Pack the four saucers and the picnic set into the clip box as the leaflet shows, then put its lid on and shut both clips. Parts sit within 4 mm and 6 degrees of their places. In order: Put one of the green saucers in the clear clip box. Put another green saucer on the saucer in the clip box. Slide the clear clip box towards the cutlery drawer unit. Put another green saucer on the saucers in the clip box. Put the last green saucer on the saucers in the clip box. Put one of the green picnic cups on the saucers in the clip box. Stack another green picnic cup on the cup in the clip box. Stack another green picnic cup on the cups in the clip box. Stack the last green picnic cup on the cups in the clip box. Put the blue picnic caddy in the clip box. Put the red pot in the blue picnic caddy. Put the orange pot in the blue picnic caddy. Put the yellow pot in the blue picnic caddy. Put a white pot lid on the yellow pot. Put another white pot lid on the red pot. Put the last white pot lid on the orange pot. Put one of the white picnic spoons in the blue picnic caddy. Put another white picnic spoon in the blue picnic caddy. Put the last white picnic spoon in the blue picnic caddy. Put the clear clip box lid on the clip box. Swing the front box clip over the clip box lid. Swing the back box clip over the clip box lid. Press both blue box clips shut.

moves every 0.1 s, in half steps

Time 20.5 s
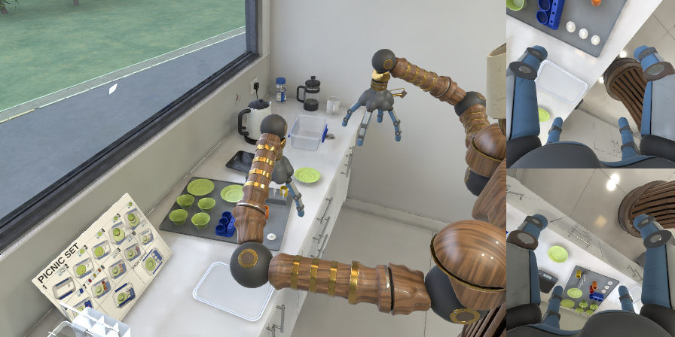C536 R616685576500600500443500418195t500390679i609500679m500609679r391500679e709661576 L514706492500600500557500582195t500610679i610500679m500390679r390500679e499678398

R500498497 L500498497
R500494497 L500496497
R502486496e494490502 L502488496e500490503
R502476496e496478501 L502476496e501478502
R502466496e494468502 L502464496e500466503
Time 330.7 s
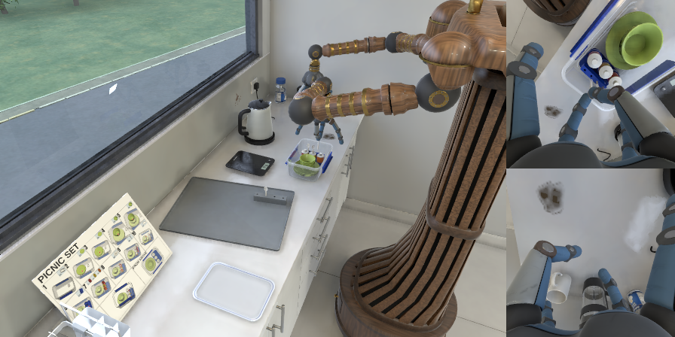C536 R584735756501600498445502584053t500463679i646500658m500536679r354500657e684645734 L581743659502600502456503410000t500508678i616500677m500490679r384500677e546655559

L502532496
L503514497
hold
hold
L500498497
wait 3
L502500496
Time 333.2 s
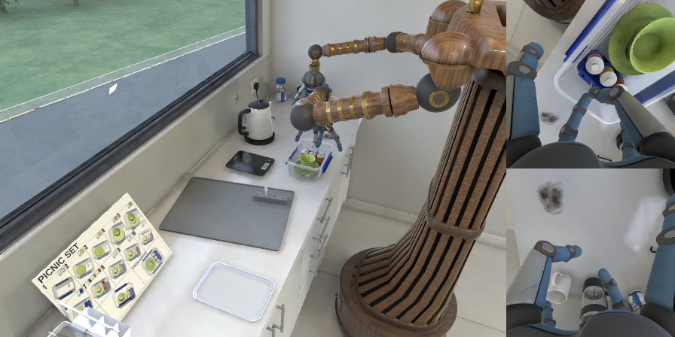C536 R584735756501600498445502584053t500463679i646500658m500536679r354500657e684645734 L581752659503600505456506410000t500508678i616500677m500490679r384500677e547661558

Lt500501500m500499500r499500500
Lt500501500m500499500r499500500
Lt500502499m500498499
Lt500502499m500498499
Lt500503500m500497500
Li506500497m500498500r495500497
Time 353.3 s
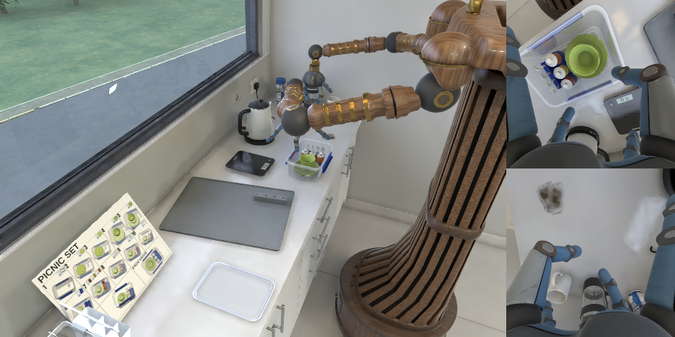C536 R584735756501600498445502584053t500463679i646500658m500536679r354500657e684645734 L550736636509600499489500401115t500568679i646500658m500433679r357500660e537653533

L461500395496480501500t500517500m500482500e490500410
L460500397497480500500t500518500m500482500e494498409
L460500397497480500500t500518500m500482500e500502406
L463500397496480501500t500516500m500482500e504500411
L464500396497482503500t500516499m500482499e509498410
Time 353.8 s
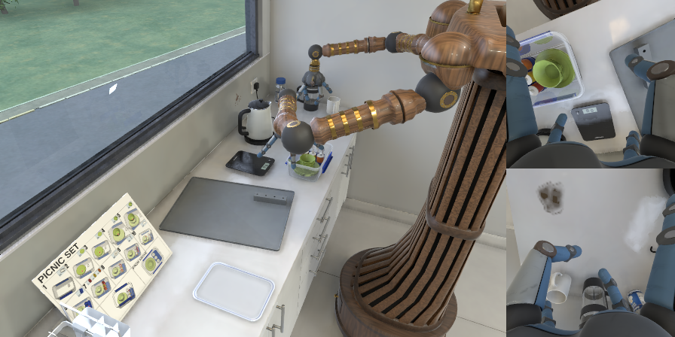C536 R584735756501600498445502584053t500463679i646500658m500536679r354500657e684645734 L539736608508600499508498400171t500596680i646500658m500405679r357500660e536653505

L464498396498482501500t500513499m500485499e513496409
L463498394498480501500t500509500e517496410
L461498395496480501500e520494416
L461498395496480501500t500502500e524494418
L461498395498480501500t500500499e528492420
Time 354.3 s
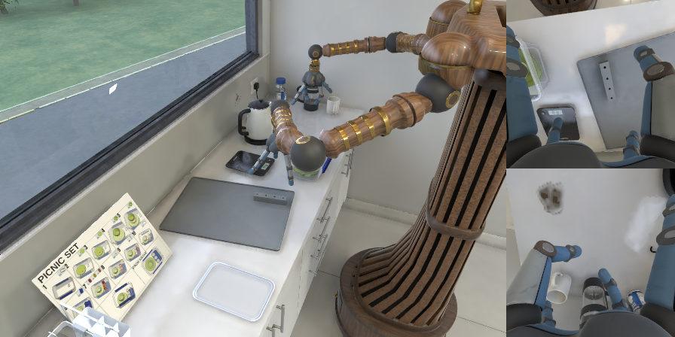C536 R584735756501600498445502584053t500463679i646500658m500536679r354500657e684645734 L529736580507600499527497404195t500610679i646500658m500390678r357500660e542652479

L461500395498480501500e531490420
L461500395498480501500e533492426
L464500396498480501500e536492429
L466498404498482501500t500500501
L481498442498488501500
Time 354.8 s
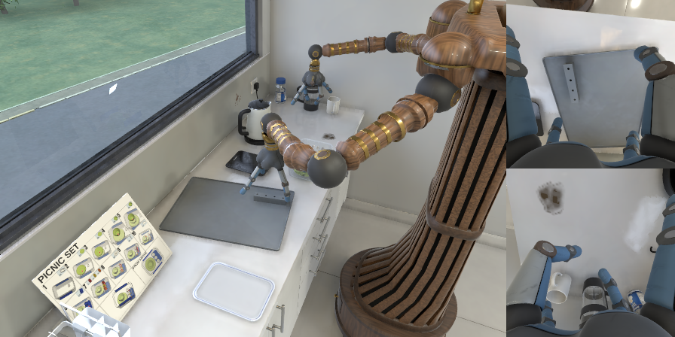C536 R584735756501600498445502584053t500463679i646500658m500536679r354500657e684645734 L518736553506600500544497410195t500610678i646500658m500390678r357500660e552650456

L496500480
hold
hold
hold
hold
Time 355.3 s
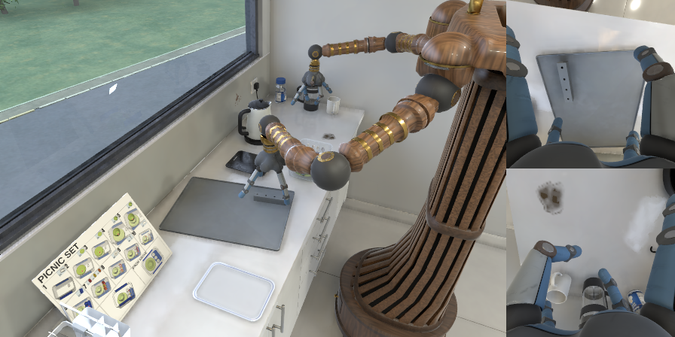C536 R584735756501600498445502584053t500463679i646500658m500536679r354500657e684645734 L518736550505600499546497411195t500610679i646500658m500390678r357500660e553650455

hold
hold
hold
L484500458498492501500
L469500416498484501500
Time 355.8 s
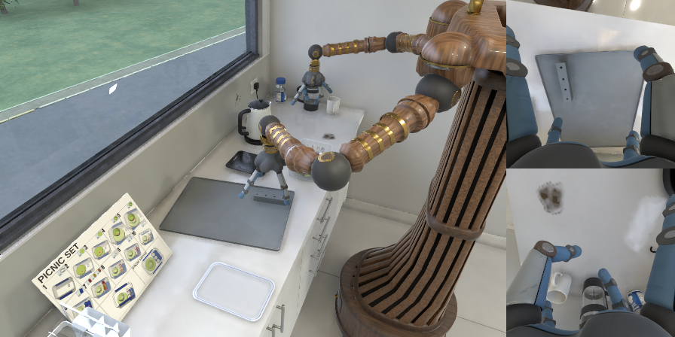C536 R584735756501600498445502584053t500463679i646500658m500536679r354500657e684645734 L516736547505600498548496412195t500610679i646500658m500390678r357500660e554650453

L463498394501480502500e540490443
L463498394501478502500e539488447
L461500395500478503500e537490454
L461500398500480503500
L463498397498480501500
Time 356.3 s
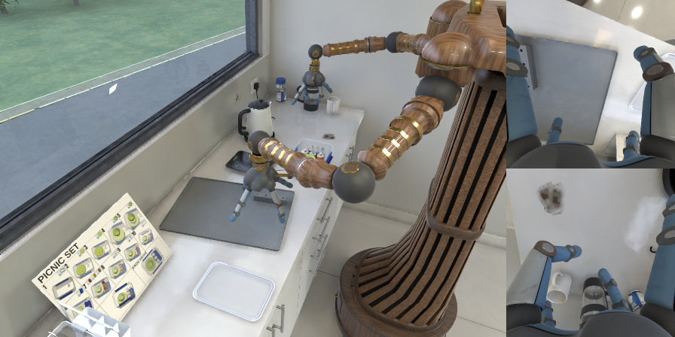C536 R584734756501600498445502584053t500463679i646500658m500536679r354500657e684645734 L506736519504600500564498423195t500610679i646500658m500390678r357500660e567647438

L463498397498480501500e530490468
L464498398498480504500
L465498397498480504500
L465500397498480501500
L464502396498480501500e517494485
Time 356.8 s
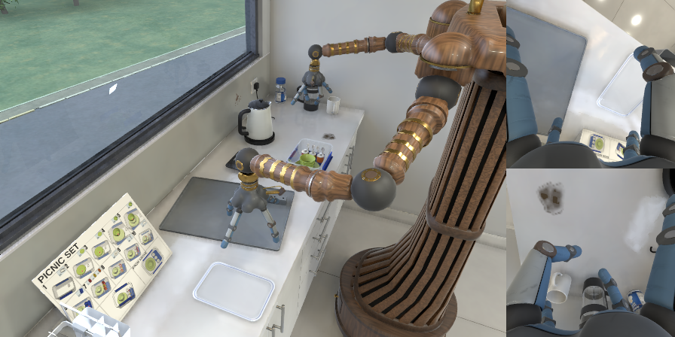C536 R584735756501600498445502584053t500463679i646500658m500536679r354500657e684646734 L495736491502600500577498437195t500610679i646500658m500390678r357500660e576646430

L464508398500480503500e514496488
L462514400500480503500e510504494
L465524403500480503500e507512499
L468532406498482504500e501516504
L471542416498484504500e495520510
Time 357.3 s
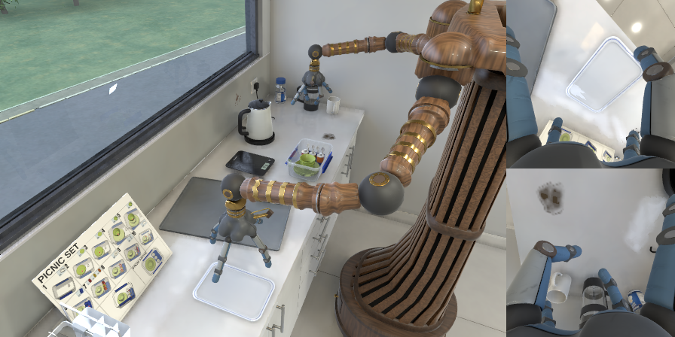C536 R584735756501600498445502584053t500463679i646500658m500536679r354500657e684645734 L485742464501600501588499452195t500610679i646500658m500390678r357500660e579648427

L476542430497486503500
L484532455497490503500
L492518475
L498506491498498501500
L502500499
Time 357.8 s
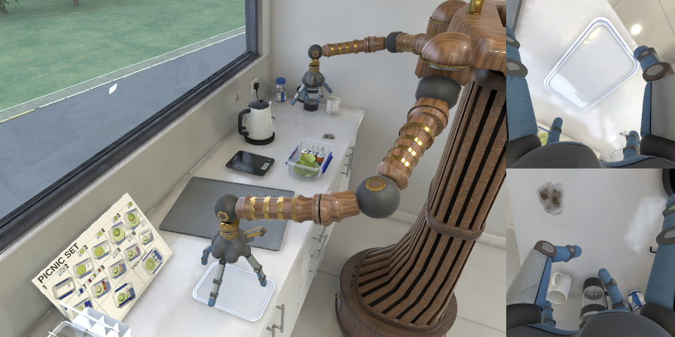C536 R584735756501600498445502584053t500463679i646500658m500536679r354500657e684645734 L480750453500600500591500459195t500610679i646500658m500390678r357500660e579651429

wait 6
L501498502
hold
hold
hold
Li498500502r498500498
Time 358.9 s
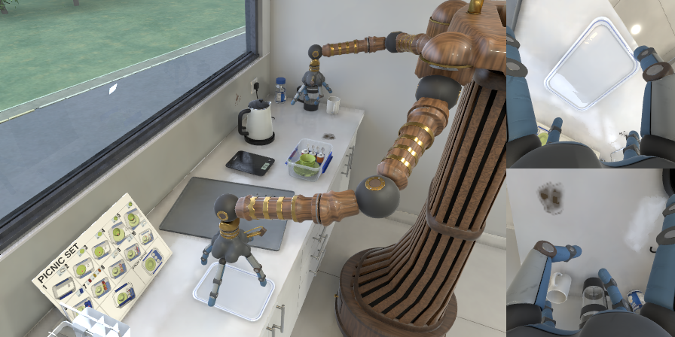C536 R584735756501600498445502584053t500463679i646500658m500536679r354500657e684645734 L480750453500600500591500459195t500610679i646500658m500390678r357500660e578651429

Li490500508r506500505
Li477500515r518500512
Li470500518r528500516
Li474500513r524500512
Lr516500506
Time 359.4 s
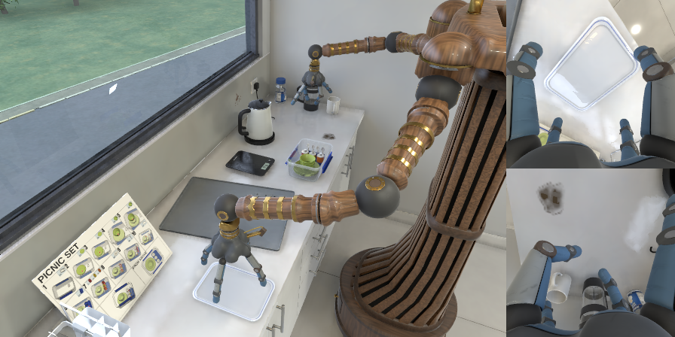C536 R584735756501600498445502584053t500463679i646500658m500536679r354500657e684645734 L480750453500600500591500459195t500610679i614500677m500390678r387500679e578651429

Lr506500501
hold
hold
Lt500507496i503500499m500493497r496500498
Lt500509495
Lt500510495m500493497
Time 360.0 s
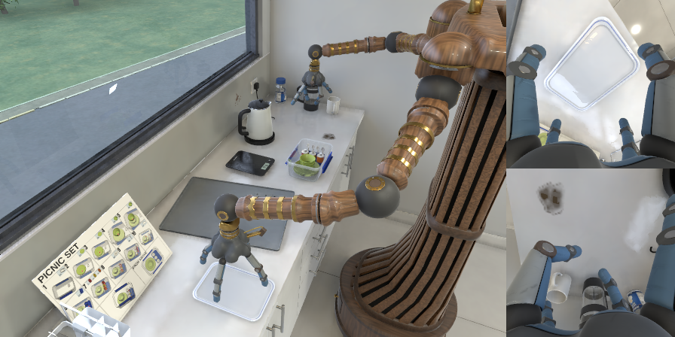C536 R584735756501600498445502584053t500463679i646500658m500536679r354500657e684645734 L480750453500600500591500459195t500617675i612500678m500384676r388500678e578651429

Lt500510495m500493497
Lt500509495m500494497
Lt500509494m500495497
Lt500507495m500496498
Lt500506495m500496497
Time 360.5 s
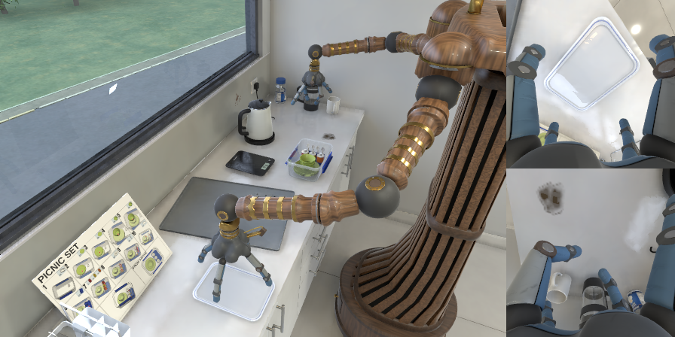C536 R584735756501600498445502584053t500463679i646500658m500536679r354500657e684645734 L480750453500600500591500459195t500630667i613500678m500377672r387500677e578651429

Lt500505496m500495497
Lt500505496
Lt500506496m500495497
Lt500505496m500496497
Lm500496497
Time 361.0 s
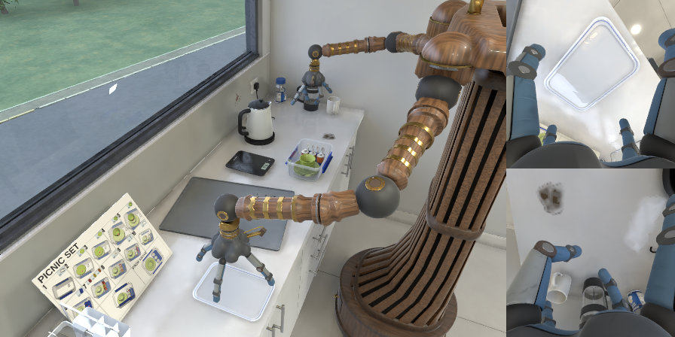C536 R584735756501600498445502584053t500463679i646500658m500536679r354500657e684645734 L480750453500600500591500459195t500638661i613500678m500370668r387500677e578651429

Lt500502498m500496497
Lm500495496
Lm500495497
Lm500495496
Lm500495496
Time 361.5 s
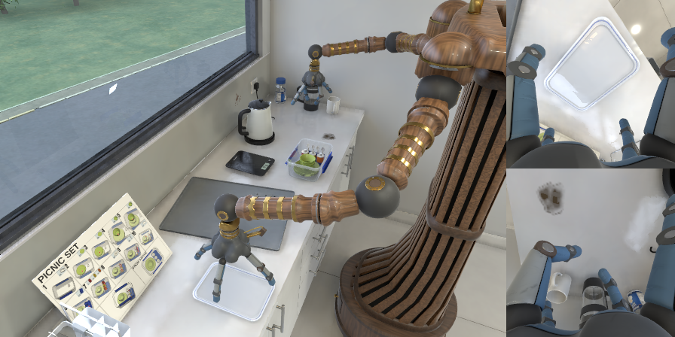C536 R584735756501600498445502584053t500463679i646500658m500536679r354500657e684645734 L480750453500600500591500459195t500640660i613500678m500364663r387500677e578651429

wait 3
Lt500501500
hold
Lt500501499
Lt500502498
hold
Lt500501500
hold
Lt500501500
Lt500501499
hold
hold
L504500502t500498501
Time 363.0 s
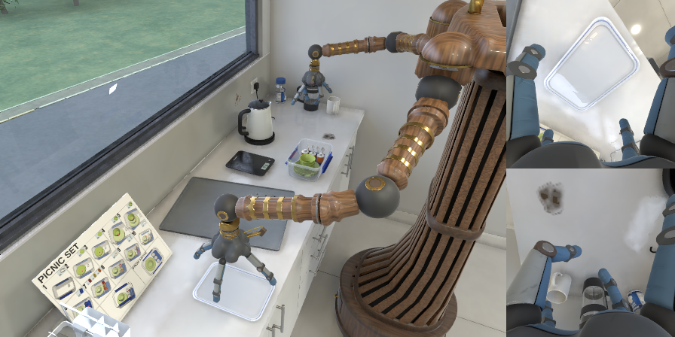C536 R584735756501600498445502584053t500463679i646500658m500536679r354500657e684645734 L480750453500600500591500459195t500643657i613500678m500361661r387500677e578651429

L504512502t500495503
L503530503t500496503
L503554503
L503570503e491536524
L504574502500500503500e489536523
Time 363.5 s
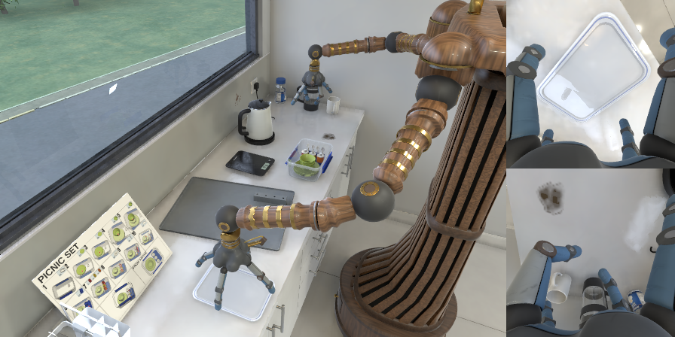C536 R584735756501600498445502584053t500463679i646500658m500536679r354500657e684645734 L481763454500600500591500459195t500639661i613500678m500361661r387500677e577658433

L501564502e489532523
L501544502
L501526502
L503510500
hold
